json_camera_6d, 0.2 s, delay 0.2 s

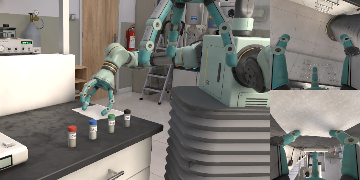R -163 59 1014, -38 85 -37, 54 -12 -83, 90, tips 0 -53 146, 45 27 146, -46 27 146. L 81 -61 476, -5 98 22, -11 -22 97, 142, tips 0 82 147, 71 -41 147, -71 -41 147. Camera 1177, 5 -98 -22
{"right": {"position": [-0.163, 0.059, 1.014], "rotation": [0.748, 0.516, 0.417, 0.543, -0.116, -0.832], "gripper": 0.090, "thumb": [0.000, -0.053, 0.146], "index": [0.045, 0.027, 0.146], "middle": [-0.046, 0.027, 0.146]}, "left": {"position": [0.081, -0.061, 0.476], "rotation": [-0.993, -0.021, -0.113, -0.106, -0.221, 0.970], "gripper": 0.142, "thumb": [0.000, 0.082, 0.147], "index": [0.071, -0.041, 0.147], "middle": [-0.071, -0.041, 0.147]}}

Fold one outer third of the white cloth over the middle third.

{"right": {"position": [-0.159, 0.048, 1.017], "rotation": [0.828, 0.377, 0.415, 0.461, -0.036, -0.887], "gripper": 0.091, "thumb": [0.000, -0.053, 0.147], "index": [0.046, 0.026, 0.147], "middle": [-0.046, 0.028, 0.146]}, "left": {"position": [0.081, -0.060, 0.476], "rotation": [-0.993, -0.022, -0.113, -0.106, -0.220, 0.970], "gripper": 0.142, "thumb": [0.000, 0.082, 0.147], "index": [0.071, -0.041, 0.147], "middle": [-0.071, -0.041, 0.147]}}
